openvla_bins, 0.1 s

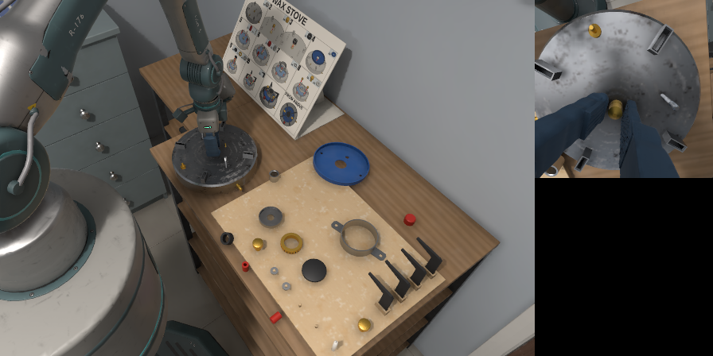R -144 -90 1129, 1 62 78, -7 -78 62, 21. Camera 893, -1 -62 -78

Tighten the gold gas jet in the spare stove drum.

128 128 128 129 119 118 61
